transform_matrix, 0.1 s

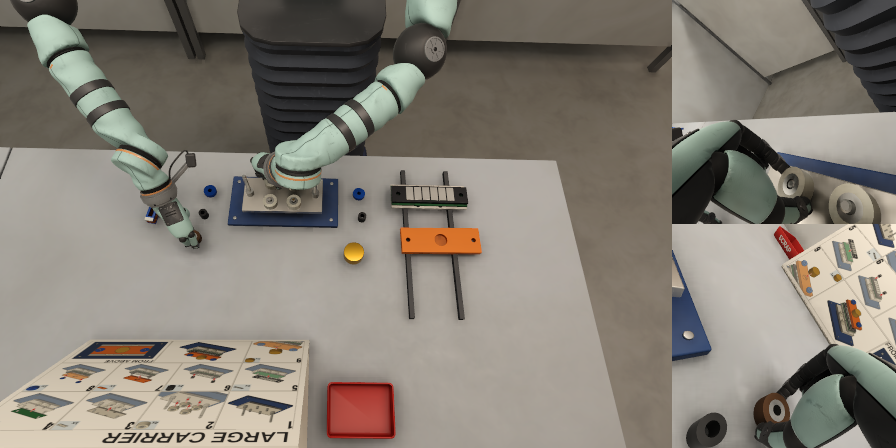R 520 -244 14, 0 0 -100, 91 42 0, 15, tips 12 19 104, 12 56 105, 5 38 53. L 405 -82 60, 0 0 -100, 58 82 0, 14, tips 13 -21 104, 12 -57 105, 5 -38 52. Base. Camera 814 41 792, -39 2 -92, -1 100 3
right matrix: -0.422 0.907 0.003 0.520 0.907 0.422 0.000 -0.244 -0.002 0.002 -1.000 0.014; gripper: 0.015; thumb: 0.012 0.019 0.104; index: 0.012 0.056 0.105; middle: 0.005 0.038 0.053
left matrix: -0.817 0.576 -0.001 0.405 0.576 0.817 -0.003 -0.082 -0.001 -0.003 -1.000 0.060; gripper: 0.014; thumb: 0.013 -0.021 0.104; index: 0.012 -0.057 0.105; middle: 0.005 -0.038 0.052
base: 0.000 0.000 0.000

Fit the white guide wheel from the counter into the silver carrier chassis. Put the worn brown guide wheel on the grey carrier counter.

right matrix: -0.423 0.906 0.003 0.520 0.906 0.423 -0.001 -0.244 -0.002 0.003 -1.000 0.014; gripper: 0.000; thumb: 0.013 0.031 0.101; index: 0.014 0.046 0.102; middle: 0.005 0.037 0.053
left matrix: -0.817 0.576 0.000 0.406 0.576 0.817 -0.002 -0.081 -0.001 -0.001 -1.000 0.056; gripper: 0.000; thumb: 0.014 -0.030 0.102; index: 0.014 -0.047 0.103
